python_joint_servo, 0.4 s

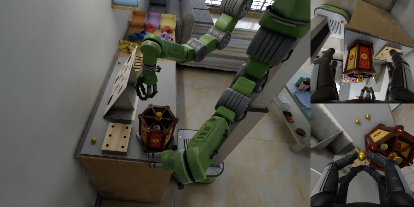R joints -40 19 50 47 128 140 23, 498 157 1062, 8 10 -99, -80 60 0, 15, tips 18 -15 146, 18 16 146, -18 6 146, -18 -4 146. L joints 53 -10 81 28 136 159 -101, 383 436 1005, 11 -48 -87, 97 23 0, 126, tips 18 74 147, 18 -74 147, -18 -74 147, -18 74 147. Torso joints 810. Base. Camera 475 736 1645, -4 -68 -74, -100 -3 8
right.servo_j([-0.690, 0.325, 0.880, 0.820, 2.231, 2.440, 0.404])
right.gripper.move(0.015)
right.move_thumb(0.018, -0.015, 0.146)
right.move_index(0.018, 0.016, 0.146)
right.move_middle(-0.018, 0.006, 0.146)
right.move_ring(-0.018, -0.004, 0.146)
left.servo_j([0.920, -0.170, 1.422, 0.480, 2.371, 2.772, -1.760])
left.gripper.move(0.126)
left.move_thumb(0.018, 0.074, 0.147)
left.move_index(0.018, -0.074, 0.147)
left.move_middle(-0.018, -0.074, 0.147)
left.move_ring(-0.018, 0.074, 0.147)
torso.move(0.810)
base.move(0.000, 0.000, 0.000)

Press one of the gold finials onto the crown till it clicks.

right.servo_j([-0.779, 0.676, 0.535, 0.690, 2.387, 2.195, 0.652])
right.gripper.move(0.000)
right.move_thumb(0.018, 0.001, 0.139)
right.move_index(0.018, -0.007, 0.136)
right.move_middle(-0.018, -0.016, 0.133)
right.move_ring(-0.018, 0.019, 0.132)
left.servo_j([0.920, -0.171, 1.424, 0.479, 2.370, 2.774, -1.761])
